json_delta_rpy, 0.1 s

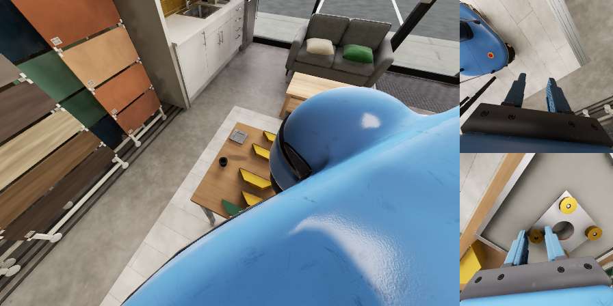R 86 -758 85, 0 0 -100, -97 25 0, 34. L 90 532 31, 0 0 -100, 38 93 0, 40. Base. Camera 83 -46 854, 41 -36 -84, -66 -75 0

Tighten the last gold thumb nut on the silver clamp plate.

{"right": {"rotation": {"roll": 0.0, "pitch": 0.0, "yaw": 0.3}, "grip": 0.00}}
